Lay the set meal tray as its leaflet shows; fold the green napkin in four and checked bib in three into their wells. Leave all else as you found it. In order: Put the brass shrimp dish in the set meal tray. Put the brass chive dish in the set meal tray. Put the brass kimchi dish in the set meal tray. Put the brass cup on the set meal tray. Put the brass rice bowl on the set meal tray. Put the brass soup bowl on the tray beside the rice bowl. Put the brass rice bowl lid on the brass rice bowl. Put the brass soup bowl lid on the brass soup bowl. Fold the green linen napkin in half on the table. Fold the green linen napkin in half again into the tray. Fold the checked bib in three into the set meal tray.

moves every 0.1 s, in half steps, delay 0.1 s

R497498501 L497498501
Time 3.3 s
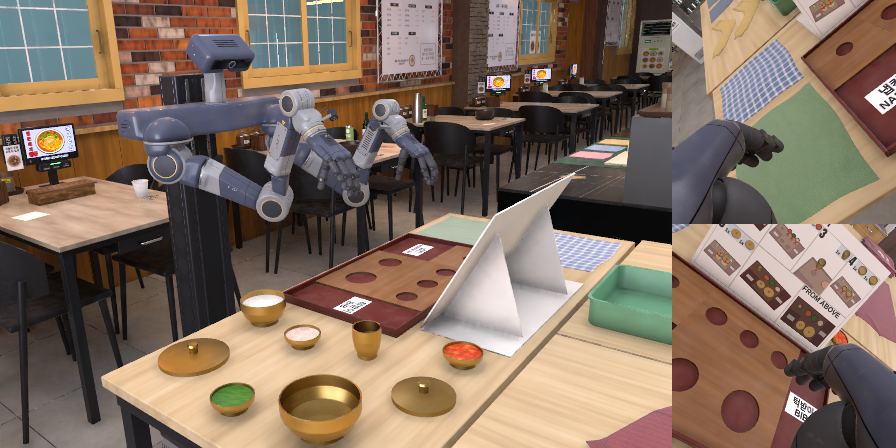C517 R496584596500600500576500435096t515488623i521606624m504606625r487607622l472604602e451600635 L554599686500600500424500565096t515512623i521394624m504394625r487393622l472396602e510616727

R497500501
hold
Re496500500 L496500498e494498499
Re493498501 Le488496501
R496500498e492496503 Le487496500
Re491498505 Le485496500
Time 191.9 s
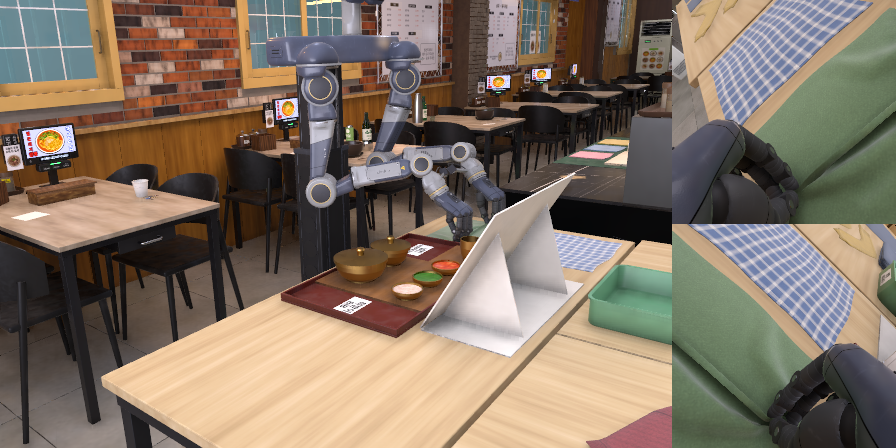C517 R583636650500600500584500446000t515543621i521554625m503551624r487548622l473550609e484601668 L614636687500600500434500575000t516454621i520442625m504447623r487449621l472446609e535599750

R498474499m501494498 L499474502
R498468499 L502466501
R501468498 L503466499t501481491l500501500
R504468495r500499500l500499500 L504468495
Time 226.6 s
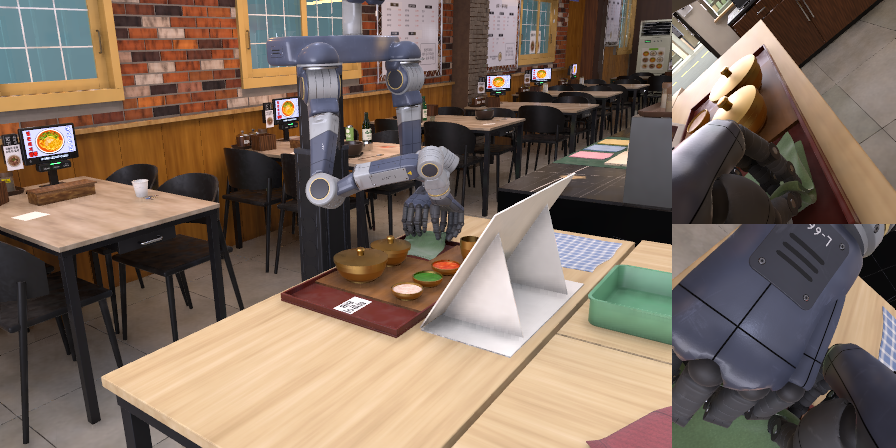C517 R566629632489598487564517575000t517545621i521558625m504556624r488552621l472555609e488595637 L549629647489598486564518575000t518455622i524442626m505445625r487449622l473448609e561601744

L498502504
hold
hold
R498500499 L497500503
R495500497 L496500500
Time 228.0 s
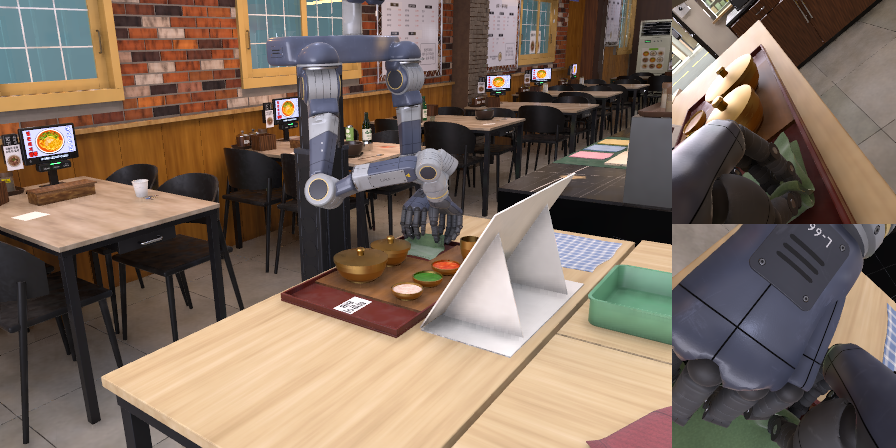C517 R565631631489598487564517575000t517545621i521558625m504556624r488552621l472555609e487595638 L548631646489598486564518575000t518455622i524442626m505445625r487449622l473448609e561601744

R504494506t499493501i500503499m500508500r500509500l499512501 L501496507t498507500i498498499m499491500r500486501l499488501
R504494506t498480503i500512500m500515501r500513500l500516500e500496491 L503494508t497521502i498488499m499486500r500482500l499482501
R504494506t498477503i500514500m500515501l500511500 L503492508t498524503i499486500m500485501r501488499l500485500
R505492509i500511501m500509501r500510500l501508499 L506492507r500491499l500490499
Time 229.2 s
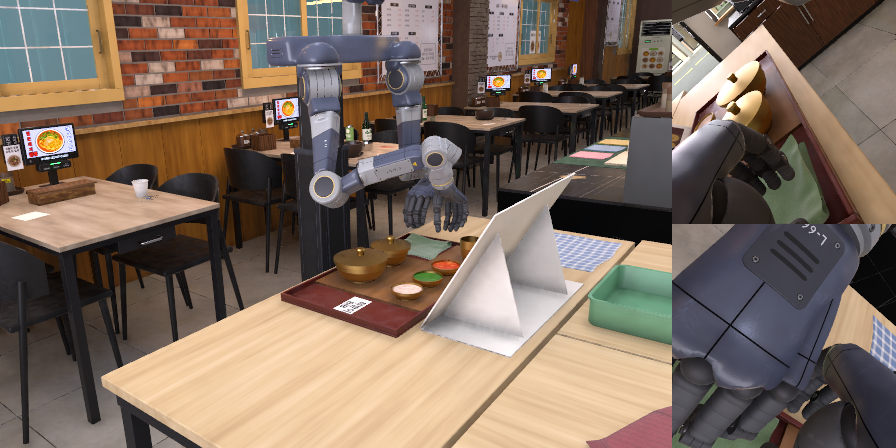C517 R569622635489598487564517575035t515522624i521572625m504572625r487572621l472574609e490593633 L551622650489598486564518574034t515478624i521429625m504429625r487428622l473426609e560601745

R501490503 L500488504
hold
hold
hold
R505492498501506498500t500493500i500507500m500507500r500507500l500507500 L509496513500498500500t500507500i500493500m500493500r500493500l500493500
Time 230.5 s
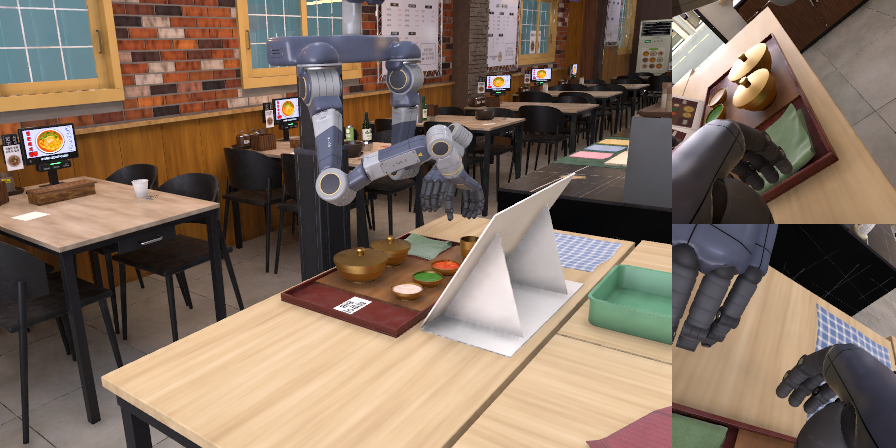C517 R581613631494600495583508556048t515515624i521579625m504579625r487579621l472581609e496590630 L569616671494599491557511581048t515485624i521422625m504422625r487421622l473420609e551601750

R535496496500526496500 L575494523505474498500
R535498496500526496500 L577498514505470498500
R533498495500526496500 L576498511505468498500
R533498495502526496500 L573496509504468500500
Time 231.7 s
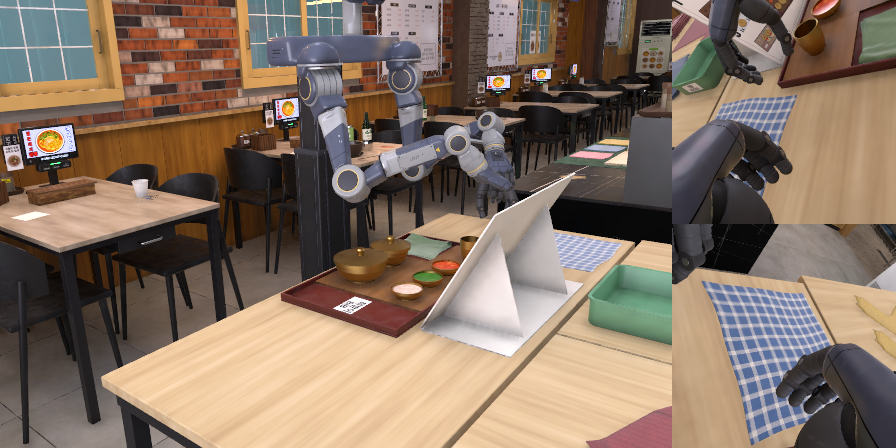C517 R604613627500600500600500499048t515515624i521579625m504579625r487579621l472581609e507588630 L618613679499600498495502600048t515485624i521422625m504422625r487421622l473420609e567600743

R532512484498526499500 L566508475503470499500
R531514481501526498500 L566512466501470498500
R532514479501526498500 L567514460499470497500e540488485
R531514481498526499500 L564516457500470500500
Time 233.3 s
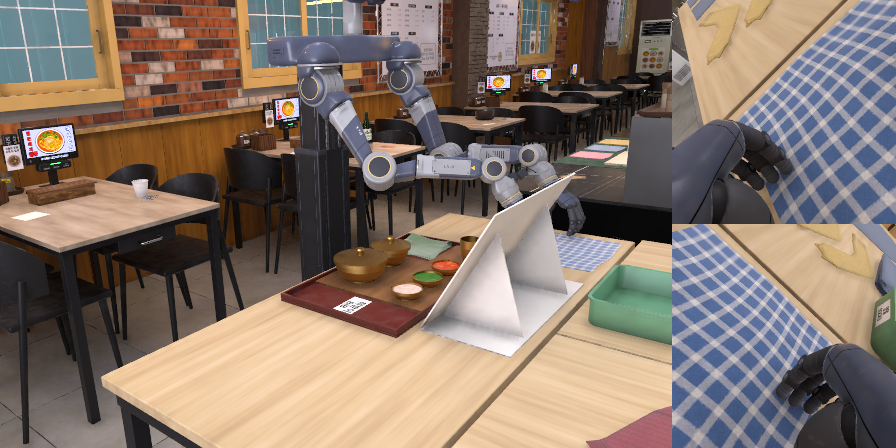C517 R625634616500600500584500446048t515515624i521579625m504579625r487579621l472581609e524582634 L659635654500600500434500575048t515485624i521422625m504422625r487421622l473420609e587592728

hold
hold
hold
hold
R497502501 L497502501
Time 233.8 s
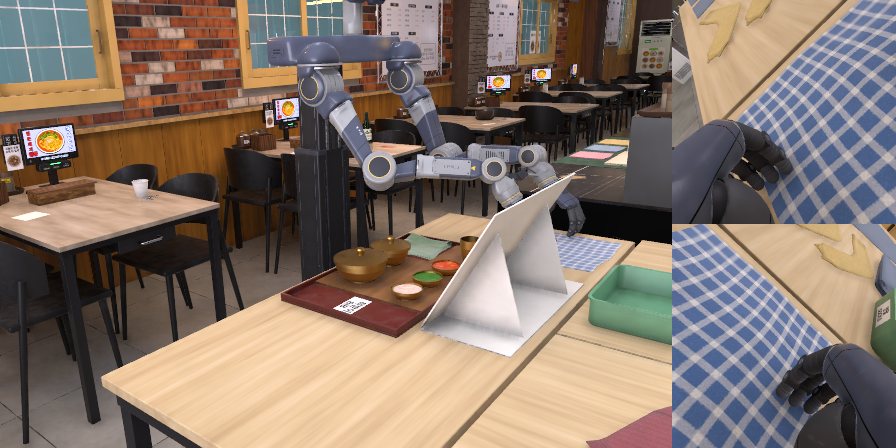C517 R625634615500600500584500446048t515515624i521579625m504579625r487579621l472581609e524582634 L658635655500600500434500575048t515485624i521422625m504422625r487421622l473420609e586592728

R498506499 L497506501
R498508499 L497508501
R497508501 L497508501
R497506501 L497508501
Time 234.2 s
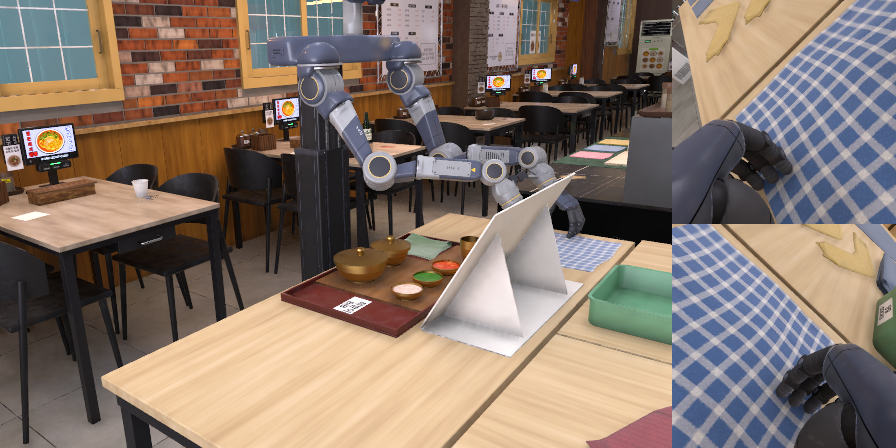C517 R625636615500600500584500446048t515515624i521579625m504579625r487579621l472581609e524582635 L658636654500600499434500575048t515485624i521422625m504422625r487421622l473420609e586592728

R497508501 L497510503
R497510501 Li500499500
R497510501
Lm500500501
Rt501500501
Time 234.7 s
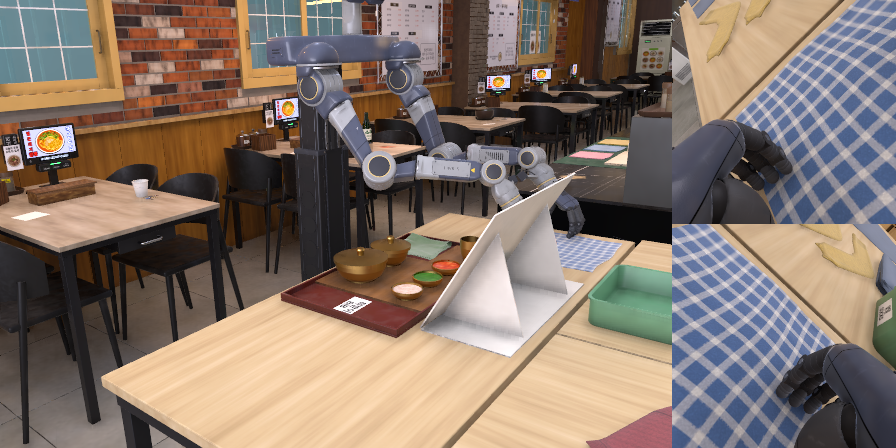C517 R625636615500600500584500446049t514515624i521578625m504578625r487579621l472581609e525581635 L658636654500600499434501575048t515485624i521422625m504422625r487421622l473420609e586592728

Rm500500501
Lt500499500m501499501
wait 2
R495508502
L497508501
hold
Rt502500500 Lm500498501
hold
Lt499498500
Rm499501500 Lm499497500
R497510501t500505500i500492500m500495500r500492500l500495500 Lt500491500i500508500m500505500r500505500l500505500
Ri500490500r500490500 L497510503t500493500i500510500
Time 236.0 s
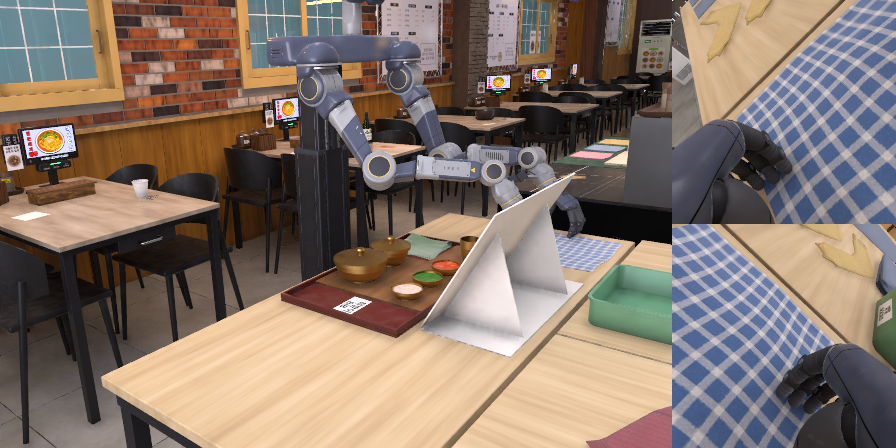C517 R625636615500600500584500446048t515515625i521578625m504578625r487579621l472581609e525581635 L659636654500600499434501575048t515485624i521422625m504422625r487421622l473420609e586592728

Ri500495500m500495500r500495500l500495500 Lt500495500i500505500r500505500l500505500
Rt501505500i500496500m500495500r500496500l500495500 Lt500495500i500505500m500505500r500505500l500505500
Rt501505500m500495500l500495500 Lm500505500r500505500l500505500
Rt501506500
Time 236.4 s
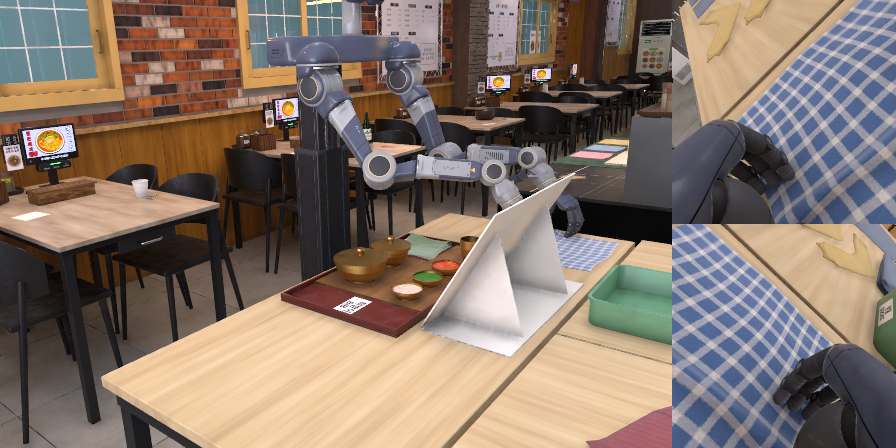C517 R625636615500600500584500446039t514517625i521570625m504572625r487571621l472574609e525581635 L658636655500600499434501575037t515481625i521429625m504429625r487428622l472427609e586591728

Rt501506500m500497500 Lt501497500i500501500m499500500r500503500l500502500
Rt501507499 Lt501493499i500503500m500501500r500506500l500506500
Rt501505499i500499500r500495500l501495500 Lt501489498i500505499m500502499
Rt501509498i500497499m500498499r500494500l501494500 Lt501488498i500506499
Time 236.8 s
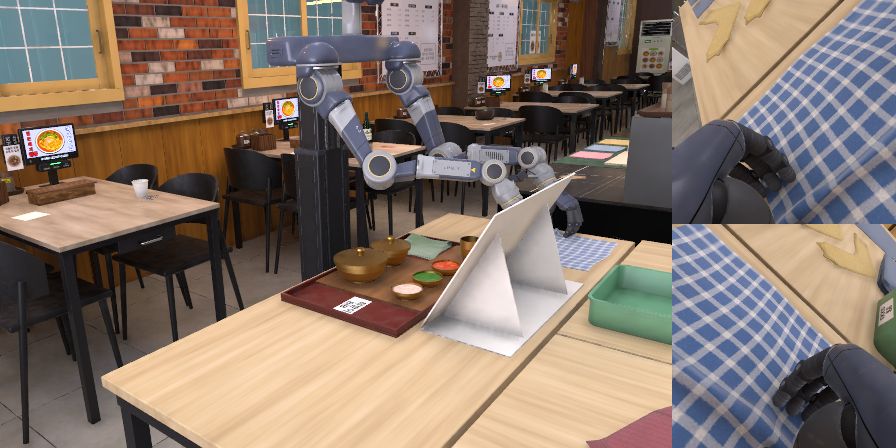C517 R625636615500600500584500446033t515520625i521568625m504569625r487569621l472571609e525581635 L658636654500600499434500575031t515478624i521432626m504431625r487434622l472432609e587591728

R496510500t501511498i500495499m500497499 Lt501491498i499506498m500503499r500503500l500503500
L496510505i499505499m500502500
Rr500499500l500499500 L496510505t500499500i500502500r500502500l500502500
Rt500504500i500497500m500498500r500498500l500498500 Lt500503501
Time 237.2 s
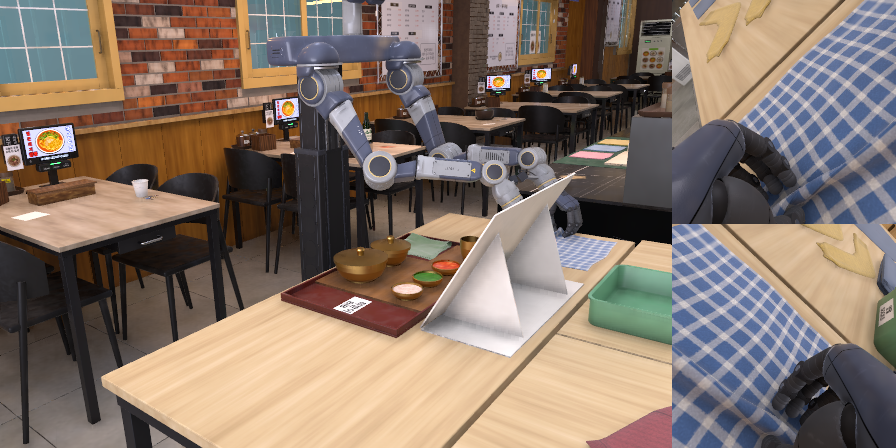C517 R626636615501600500584500446020t516530623i521564624m504566624r488563621l473565609e524582635 L659636654500600499434501575016t516467622i521437624m504435624r487438622l472436609e586592728

Rt500502500 Lm500500501r500502500l500501500
Rt500499501i500499501r500498500l500498500 Lt499503501i500500501l500502500
Rm500499501r500497500l500497500 Lt499503501r500502500
Rt500504499i500496499m500497500 Lt500497500i500503500m500502500
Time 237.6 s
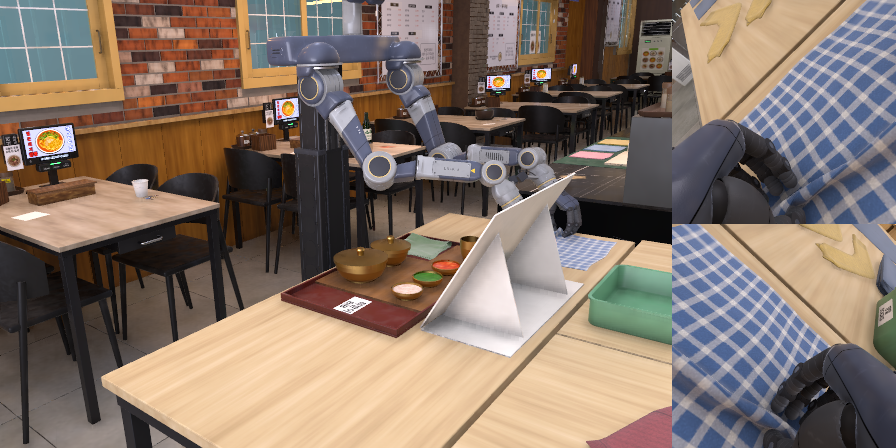C517 R626636615501600500584499446016t516532623i521562625m504564624r488561621l473563609e524582635 L659636654501600499434501575018t515470623i521437625m504435625r487440622l472438609e586592728

Rt501514495i500491497m500494499r500497500l500497500 Lt501486496i499508498m500505499r500501500l500501500
R496510500t502522492i499486496m500492498 Lt502476492i499514496m500508498r500501500l500501500
Rl500498500 Lt502478492i499513496m500507498r500502500l500502500
R493508501t501513495i499491497m500496499r500498500l500498500 Li500510497m500505499r500503500l500503500
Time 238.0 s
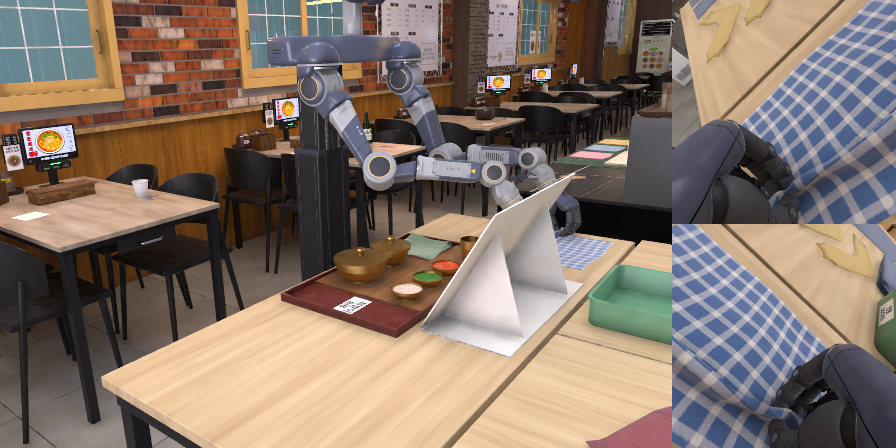C517 R626637615501600500584499446000t516542620i521556623m504557623r488558621l473560609e525582635 L659636654500600499434501575000t516457620i521443624m504442623r487441622l472439609e586592728

Rt502515494i500490497m500496499r500497500l500497500 Lt502486494i500511496m500504499r500503500l500503500
R494510499m500496499r500497500l500497500 L497510503t502486493i499512496m500504499r500503500l500503500
Rt502516493i500488496m500495499r500497500l500497500 Lt502485493i499513495m500504499r500503500l500503500
R496512500i499488496r500497500 L497512503
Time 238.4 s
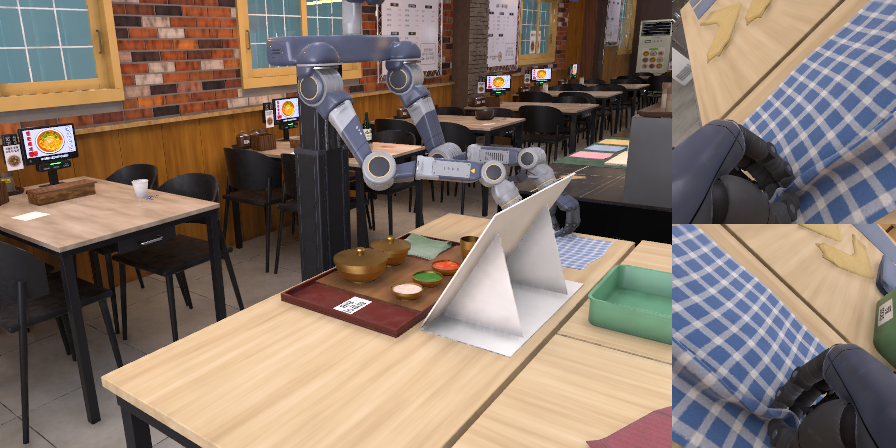C517 R625636615501600500584499446000t517542621i522556624m504554623r488555622l472556609e524582635 L658636654500600499434501575000t516456620i521443624m504446623r487445622l472443609e586592728

Rt501517493i498487496l500498500 Lt502484493i499514495r500502500
Rm500497499r500498500l500498500 L497510503m500503499l501501500
R496510500t502518492i499487495m500496499r500498500l500498500 Lr500501500l500501500
Rt502519491i500486494r500498500l500498500 Lt502483492i499515495m500504499r500502500l500502500
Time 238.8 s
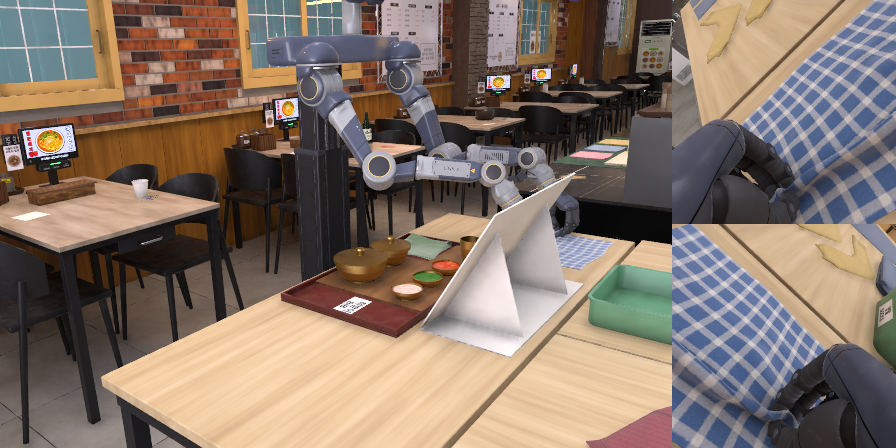C517 R626636616501600500584499446000t516542622i520555625m504553623r487552622l472554609e524582635 L658636654500600499434501575000t516456621i521443624m504446623r487447622l472445609e586592728

hold
Rt502520491m501496499r500499500
Ri498486495l500499500 Lt502481492i500515494m501504499r500501500l500501500
hold
Rt502520491r500499500l500499500 Lr500501500
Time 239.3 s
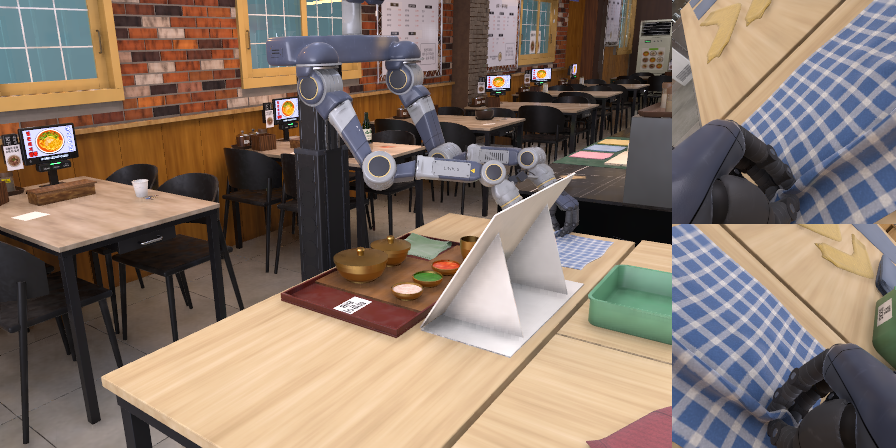C517 R625636615501600500584499446000t516542622i523554625m505551623r487550622l472552609e524582635 L659636654501600499434501575000t516457621i522444625m504447624r487449622l472447609e586592728

Ri497486494m500496498l500499500 L497510503t502481491i498516494m500504498r500501500l500501500
Rt502521490i497485494r500498500 Lt501480491m500505498
R495510502 Lr500501500l501501500
Rt503522490m500496498 Ll501501500
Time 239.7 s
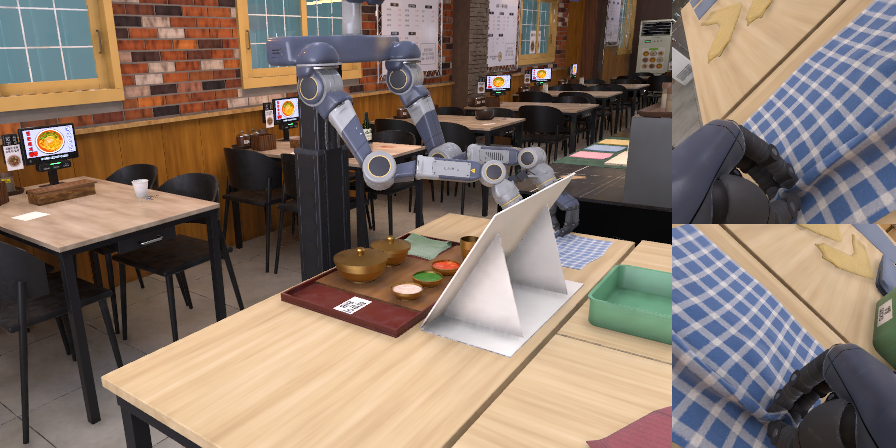C517 R626636615501600500584499446000t515542622i521554625m504551623r487549622l472551609e524582635 L659636654500600499434501575000t517457622i523444625m504448624r487450622l472448609e586592728

Rl500499500 Li497517493r500501500l500501500
Rm500495498 Lt502479490r500501500l500501500
Lm500505498
Ri499484493
hold
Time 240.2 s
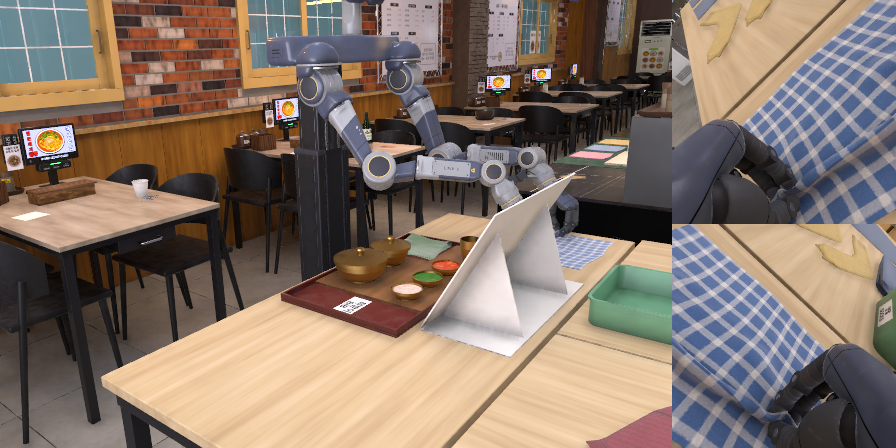C517 R626636615501600500584499446000t515542622i521554625m504551624r487548622l472550609e524582635 L658636654500600499434501575000t516457622i521444626m504448624r487451622l472449609e586592728

R494506499 L498506504
R495500502r500499500 L499498502l500501500
R494488504 L499486502i499518493
R496474505l501499500 L498472499
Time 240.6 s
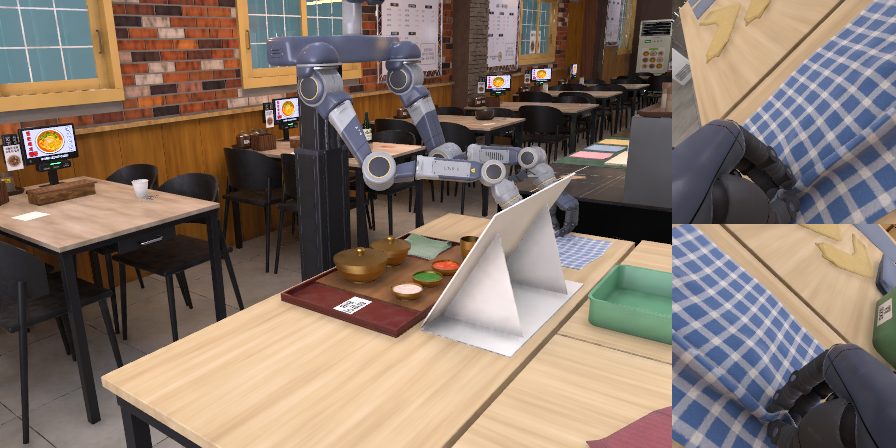C517 R625636615500600500584500446000t516542622i522554625m504551624r487548622l472550609e524582635 L658636654500600500434500575000t516457622i520444626m504449624r487451622l472449609e586592728

R497464503 L497460501t503479490r500501500
R497460501 L497458501m501505498
R498458499 L499458502
R499456502 L499458502t503478490
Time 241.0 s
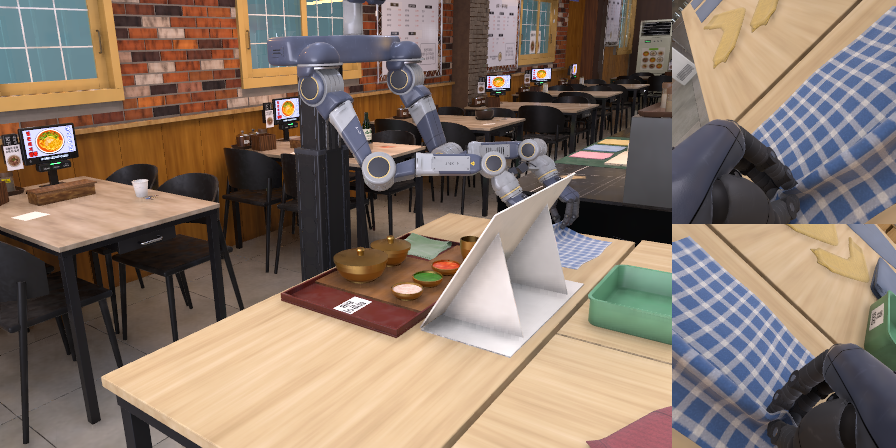C517 R625628616500600500584500446000t516542622i523554625m504551624r487547622l473549609e524581634 L658628654500600500434500575000t515457622i520444626m504449624r487452622l472450609e588591728

R497458501 L499460502
R497458503 L499458502
R495458502 L497456501i500519492
R494458499 L493458501l500501500
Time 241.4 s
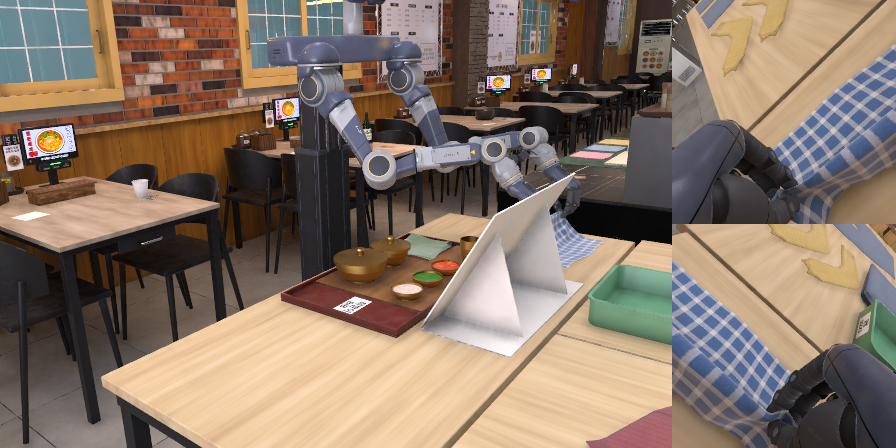C517 R625619616500600500584500446000t516542622i523554625m504551624r487547622l473549609e525580632 L659619654500600500434500575000t516457622i520444626m504449624r487452622l472450609e589590727

R494458499 L493458501m500506497r500501500
R495458502 L495458502t502479490i494516493
R495458502 L495460502500502500500
R495460502500502500500 L495460502
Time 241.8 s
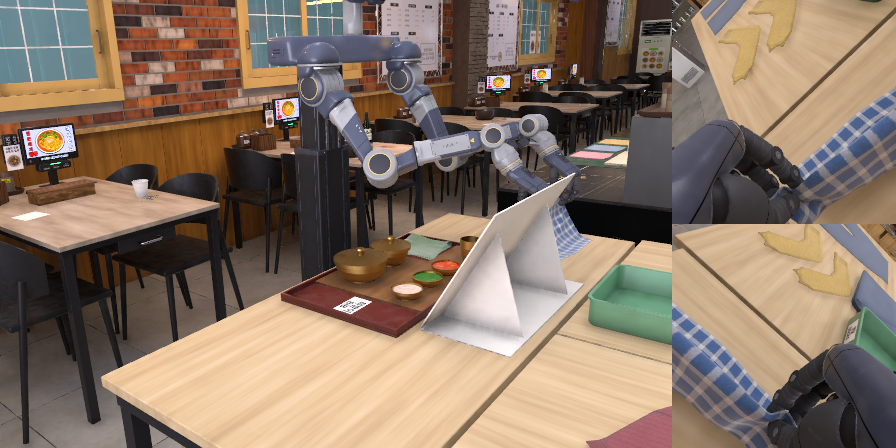C517 R624610616500600500584500446000t516542622i523554625m504551624r487547622l473549609e526578631 L658610655500600500434500575000t515455622i525447626m503448624r487453622l472451609e591588726

R490460502 L493460501500502500500i495517493
R485460504499504502500 L491460500500504500500m502507497
R480460506500506500500e501492489 L487460500500506500500
R474462508500508500500 L486460502500508500500i500520492
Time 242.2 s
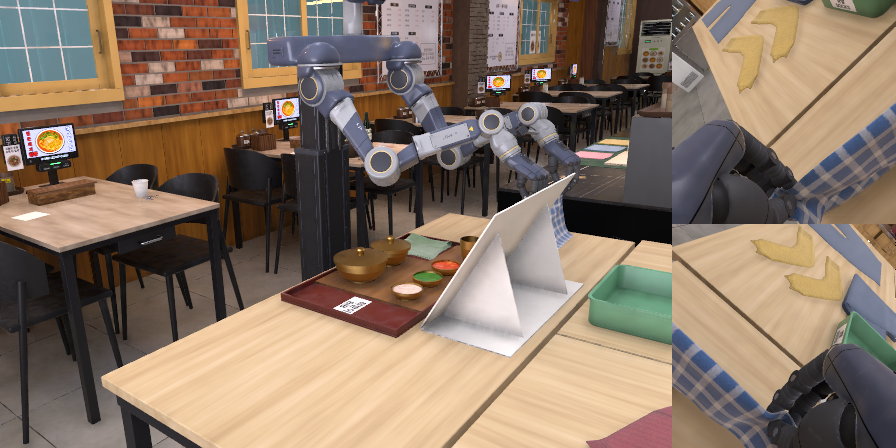C517 R622601617500600500583500444000t516542622i523554625m504551624r487547622l473549609e526577629 L656601655500600499436500577000t513454622i519444626m503448625r487453622l472451609e593586724

R472464509500508500500 L485462500500508500500t505479490
R472464509500508500500 L485464500500508500500
R472464509500510500500 L483466499500510500500
R472466509499510502500 L484466497500510500500
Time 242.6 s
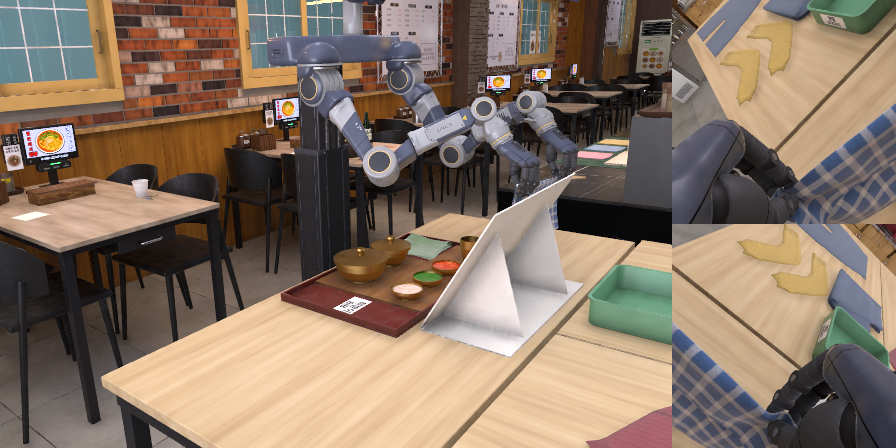C517 R616594618500600500579499439000t516542622i523554625m504551624r487547622l473549609e525577629 L653593655500600499441500581000t515455622i522444627m504448625r487453622l472451609e595585723

R471468511501510503500 L484466497500510500500
R471468511500510500500 L481468498500510500500
R468468512500510500500 L479468497500512500500
R464470512500512500500 L479470497500512500500
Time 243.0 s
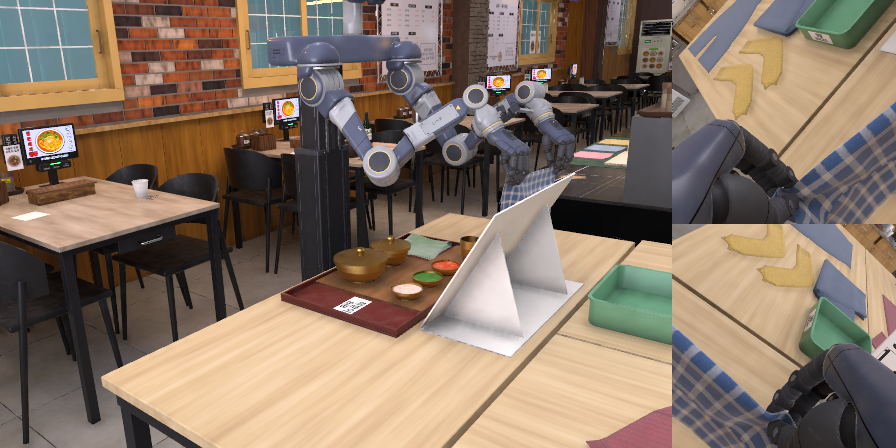C517 R610587621500600500574500433000t516542622i523554625m504551624r487547622l473549609e525577629 L650586654500600499447501585000t515455622i522444627m504448625r487453622l472451609e597582721

R463472514500512500500 L478472496500512500500
R463474514499512502500 L475474497500512500500
R463476514501512503500 L476474495500512500500
R463478514502514501500 L476476495500514500500
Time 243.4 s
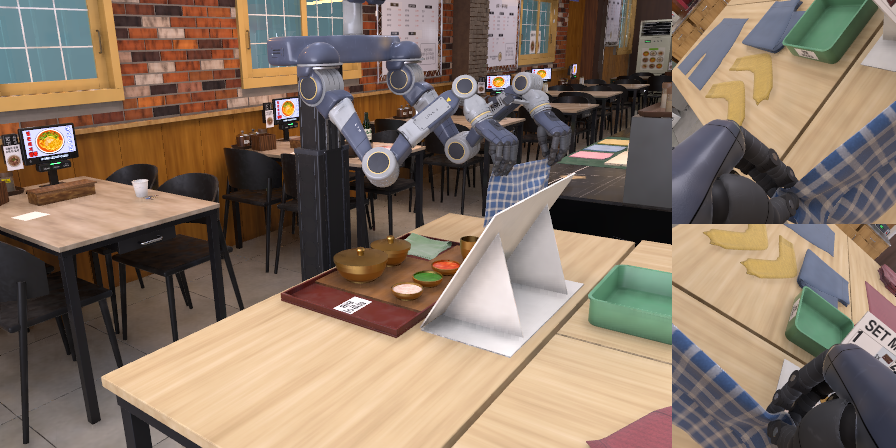C517 R603581623500600500567500426000t516542622i523554625m504551624r487547622l473549609e525578629 L645580653500600499455501589000t515455622i522444627m504448625r487453622l472451609e599581720

R460480515500514500500 L473478496500514500500
R459478517500514500500e500498496 L473480496500514500500
R465480515500512500500t503522490e498486479 L476484495500512500500
R473484512500508500500e492472459 L482488496500510500500
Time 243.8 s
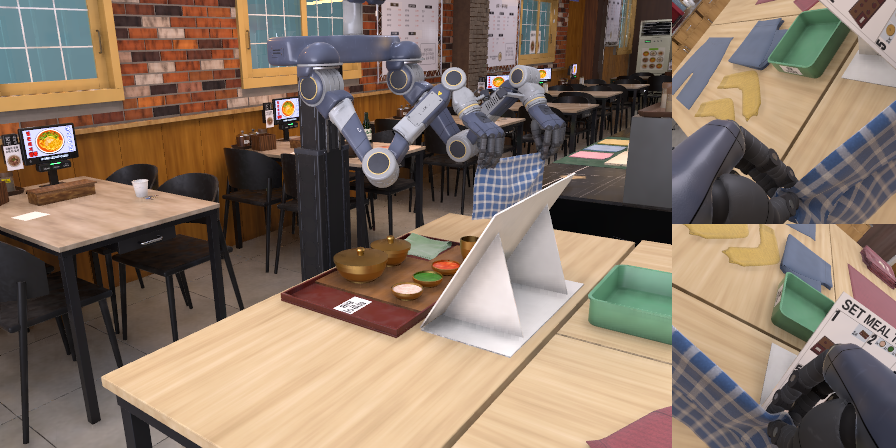C517 R595576627501600500559500419000t516542622i523554625m504551624r487547622l473549609e524577628 L640576652500600499465501594000t515455622i522444627m504448625r487453622l472451609e599579719

R486478516499504497500e488430415 L483492499502508501500
R481488513500506500500e476384384 L483492499500508500500
R463500509502512505500e475402411 L478490496500510500500
R455498512503516503500e484420444 L472488494500514500500
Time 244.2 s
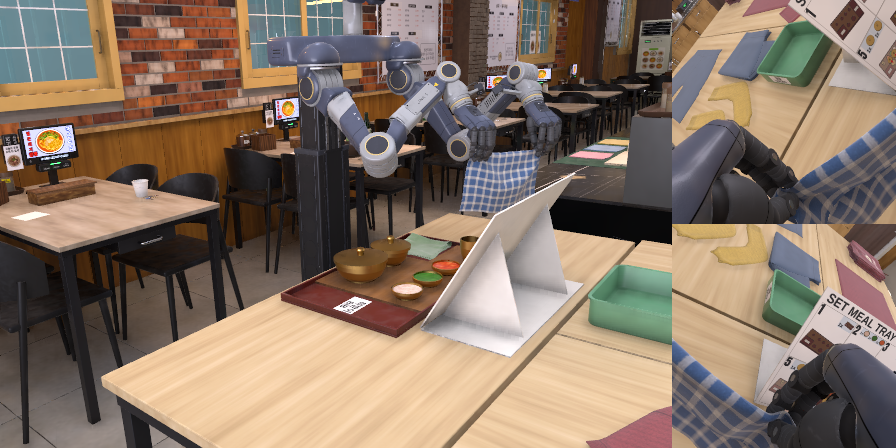C517 R590574629501600499555499416000t516542622i523554625m504551624r487547622l473549609e520559609 L637574651500600500471500596000t515455622i522444627m504448625r487453622l472451609e600579718

R458492520502516501500e490416456 L468488494500516500500
R458490520502514501500e493412464 L469488495500514500500
R460492519502514501500e495422473 L471492496500514500500
R464494516499514502500e498434481 L471494496499514502500
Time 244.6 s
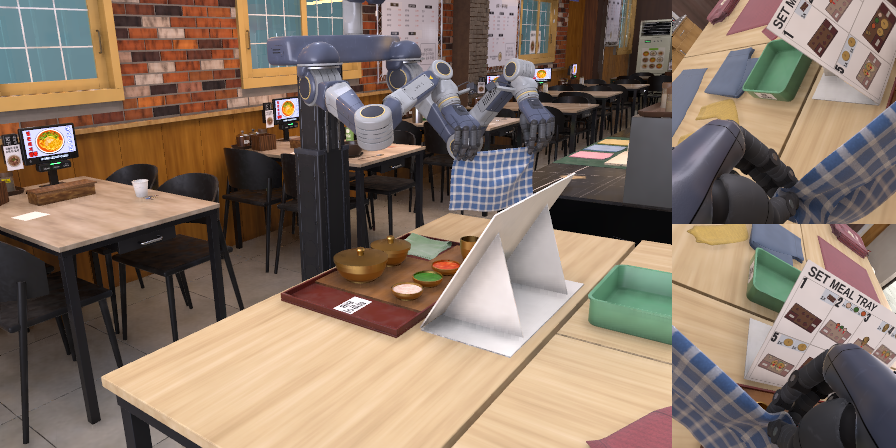C517 R581573633500600500545500411000t516542622i523554625m504551624r487547622l473549609e519542601 L630572649500600500482500598000t515455622i522444627m504448625r487453622l472451609e600578716

R473494512499510502500e498450490 L478494496500510500500
R481498509502506501500e496470494 L483498499500506500500m500508496
R489500506502504501500e497486497
R494498504
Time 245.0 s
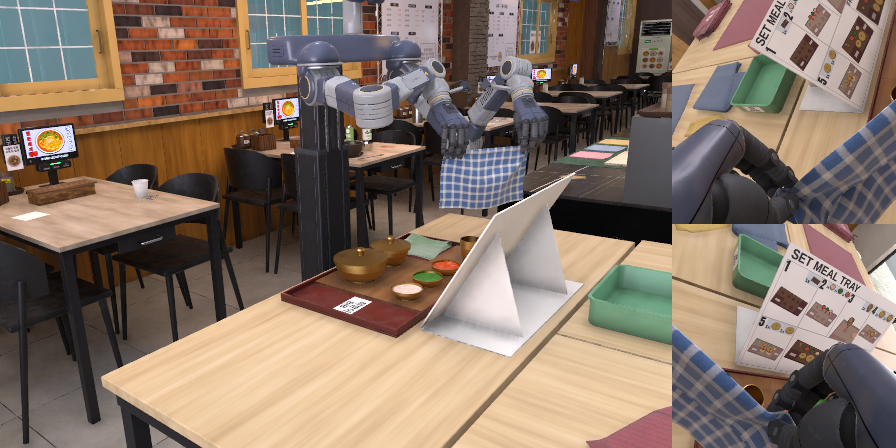C517 R576572635500600500538500408000t516542622i523554625m504551624r487547622l473549609e518534600 L626572649500600500489500599000t515455622i522444627m504448625r487453622l472451609e599579716

hold
L499500502
hold
hold
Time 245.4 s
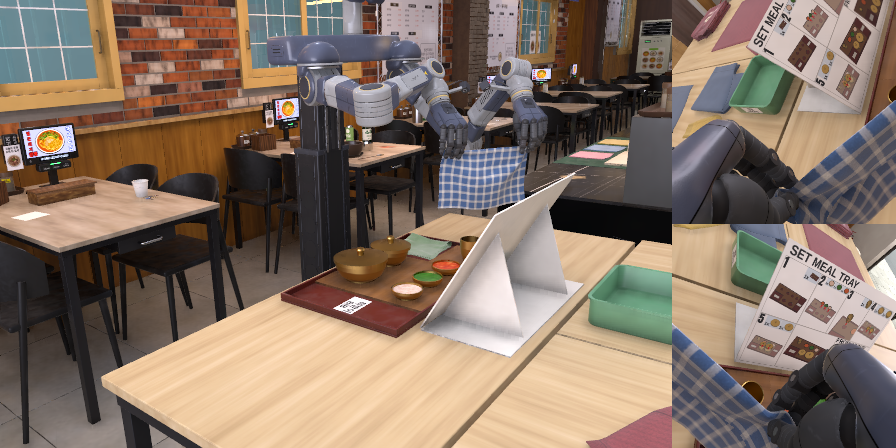C517 R575572635500600500538500407000t516542622i523554625m504551624r487547622l473549609e518534600 L626572648500600500488500599000t515455622i522444627m503448625r487453622l472451609e599578716

L497498501500502500500
hold
hold
hold
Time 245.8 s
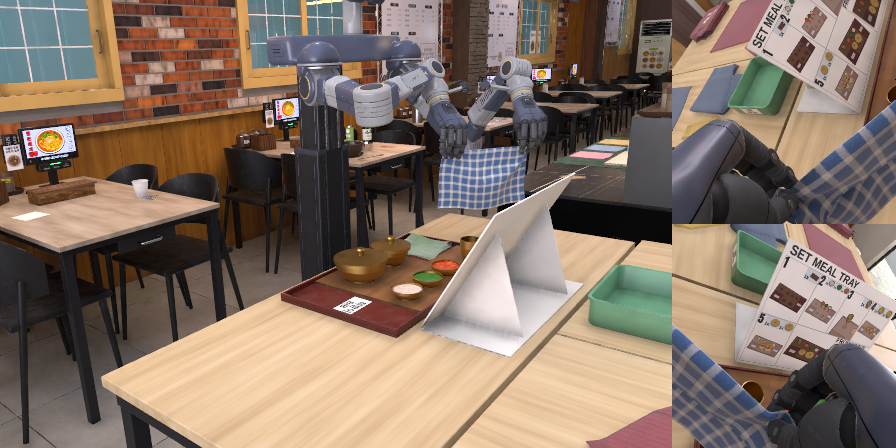C517 R575572635499600500538500407000t516542622i523554625m504551624r487547622l473549609e518534600 L626571648500600500489500599000t515455622i522444627m503448625r487453622l472451609e599578716

hold
hold
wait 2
B501500497
B503498490
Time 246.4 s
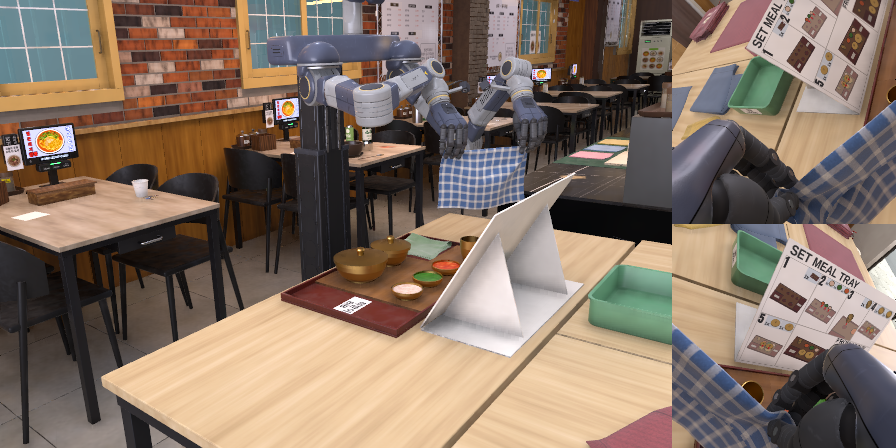C517 R575572635500600500538500407000t516542622i523554625m504551624r487547622l473549609e518534600 L625571648500600500490500599000t515455622i522444627m503448625r487453622l472451609e599578716

B505496480
B508494470
B510492461
B512490453
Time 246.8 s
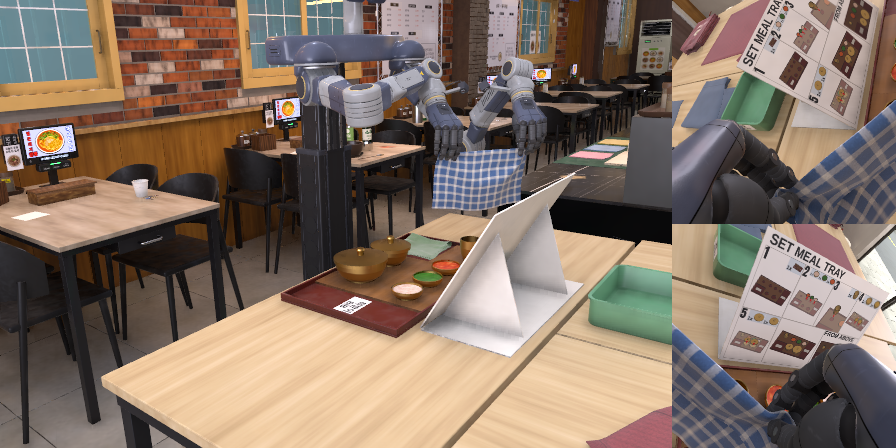C517 R569572626499600500530500404000t516542622i523554625m504551624r487547622l473549609e509534595 L620571634500600500498500600000t515455622i522444627m503448625r487453622l472451609e599578704

B514488445
B516487438
L497498501 B517486432
B518484427
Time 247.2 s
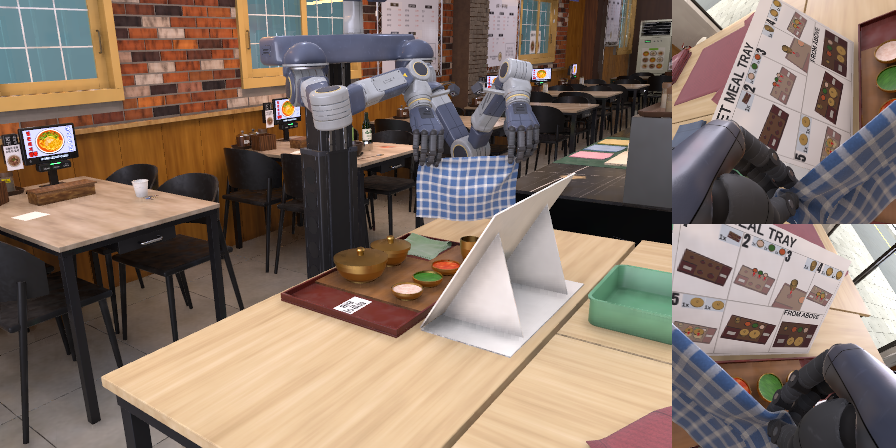C517 R551572607499600500511500401000t516542622i523554625m504551624r487547622l473549609e487534588 L603572606500600500517500599000t515454622i522444627m503448625r487453622l472451609e595578678

B519483423
B520483421
B520483421
B520483421
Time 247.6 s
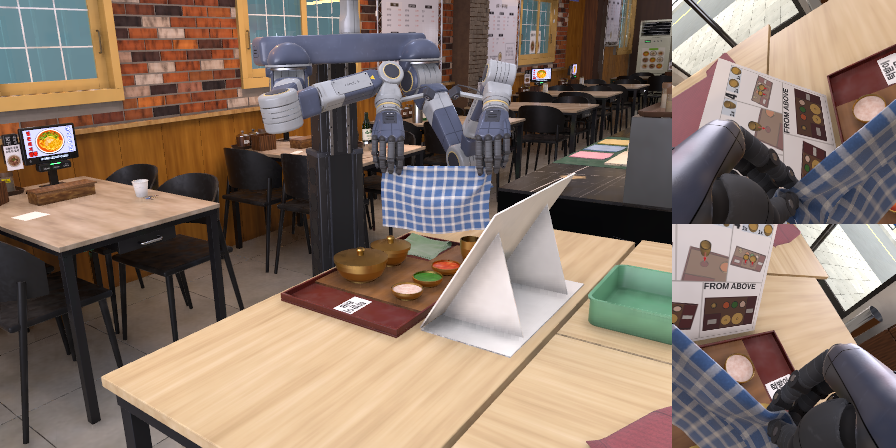C517 R524572587500600500488500401000t516542622i523554625m504551624r487547622l473549609e457534585 L574572574500600500540500592000t515454622i522444627m503448625r487453622l472451609e584578646

B520484422
B519484425
B517485430
B516486435
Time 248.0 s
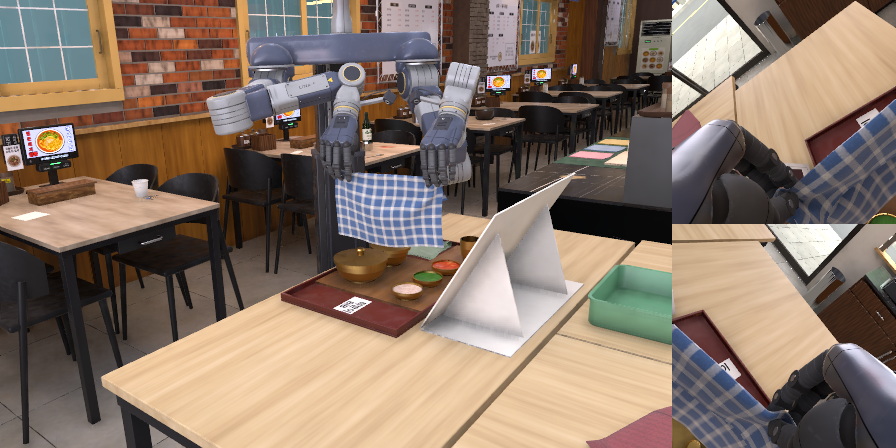C517 R494572576500600501465501406000t516542622i523554625m504551624r487547622l473549609e428534589 L540572551500600500559500580000t515454622i522444627m503448625r487453622l472451609e566578619

B515488441
B513489449
B511491457
B509493465
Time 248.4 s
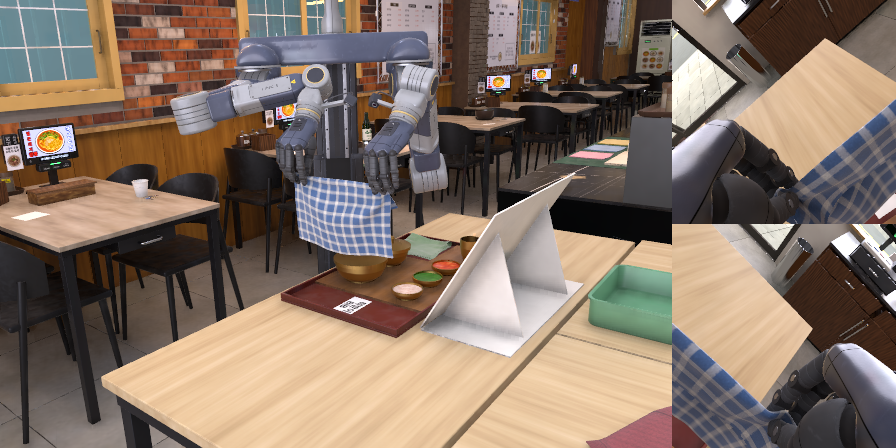C517 R472572572500600501451500413000t516542622i523554625m504551624r487547622l473549609e409534595 L513571540500600500572500570000t515454622i522444627m503448625r487453622l472451609e550578603

B507495475
B504497485
hold
hold
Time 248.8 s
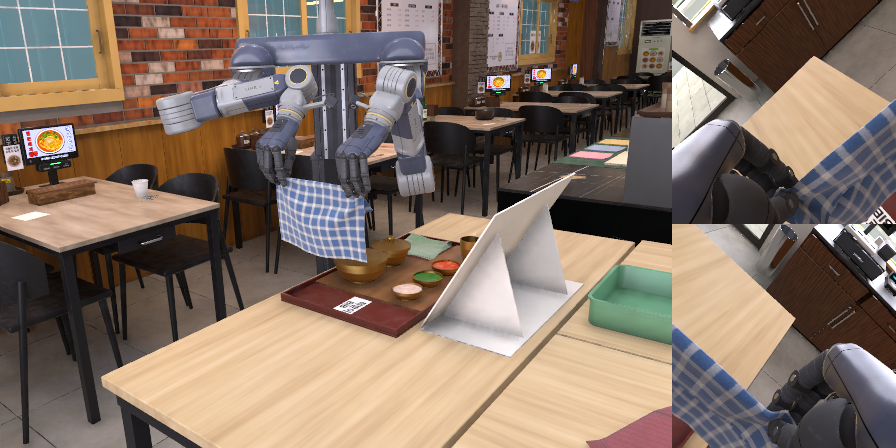C517 R465572571500600501446501416000t516543622i523554625m504551624r487547622l473549609e403534598 L504572538500600500575500566000t515454622i522444627m503448625r487453622l472451609e545578599

B500500500
hold
hold
hold
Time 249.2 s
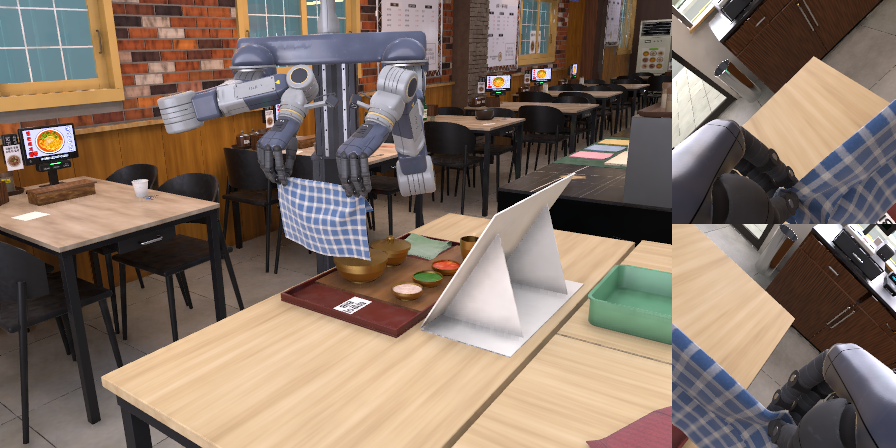C517 R465572571500600500446500416000t516543622i523554625m504551624r487547622l473549609e404534598 L505571538500600500575500566000t515454622i522444627m503448625r487453622l472451609e545578599

hold
hold
hold
hold
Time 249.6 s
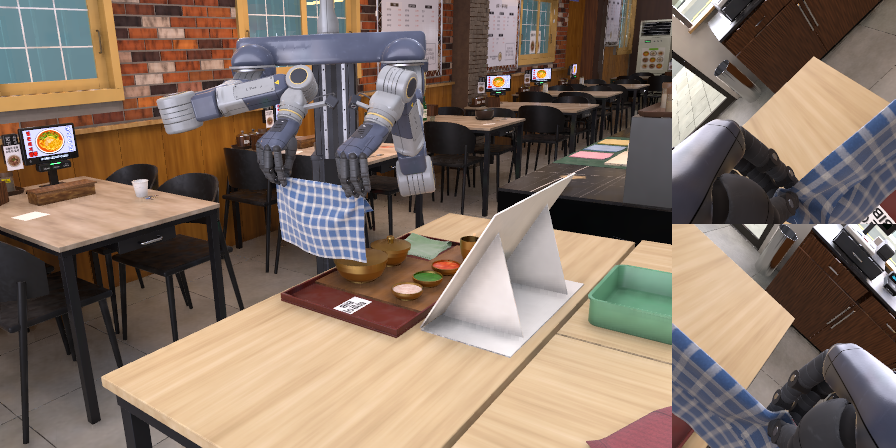C517 R465572571500600500446500416000t516543622i523554625m504551624r487547622l473549609e403534598 L505571538500600500575500566000t515454622i522444627m503448625r487453622l472451609e545578599

hold
hold
hold
hold
